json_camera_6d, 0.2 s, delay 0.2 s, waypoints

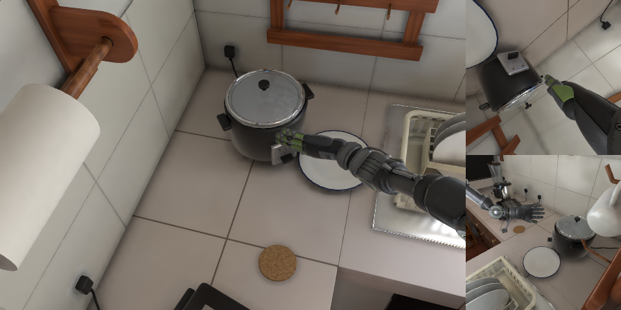R 200 -72 1065, -8 -81 59, -91 30 29, 25, tips 53 94 69, 28 129 90, 5 141 91, -19 133 87, -41 113 77. Camera 1979, -10 -59 -80
{"arm": {"position": [0.200, -0.072, 1.065], "rotation": [0.411, 0.511, 0.755, -0.908, 0.299, 0.293], "gripper": 0.025, "thumb": [0.053, 0.094, 0.069], "index": [0.028, 0.129, 0.090], "middle": [0.005, 0.141, 0.091], "ring": [-0.019, 0.133, 0.087], "little": [-0.041, 0.113, 0.077]}}

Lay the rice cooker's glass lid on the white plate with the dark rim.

{"arm": {"position": [0.212, -0.084, 1.054], "rotation": [0.487, 0.406, 0.773, -0.873, 0.252, 0.418], "gripper": 0.025, "thumb": [0.053, 0.094, 0.069], "index": [0.029, 0.129, 0.090], "middle": [0.005, 0.141, 0.091], "ring": [-0.019, 0.131, 0.088], "little": [-0.041, 0.113, 0.078]}}
